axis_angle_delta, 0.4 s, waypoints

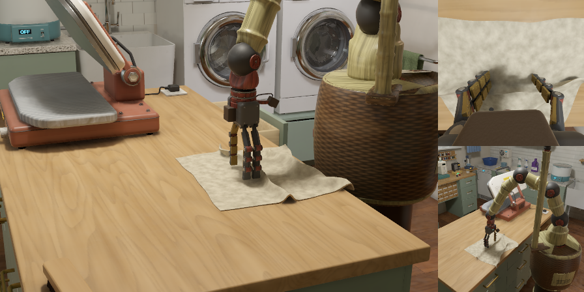R 263 490 924, 0 1 -100, 71 -71 0, 100. Camera -306 1965 1505, 37 -87 -32, -92 -40 0

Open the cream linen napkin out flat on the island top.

position: -7.1 1.0 4.0; rotation: 0.72 0.69 -0.01 4.9; gripper: 6.0
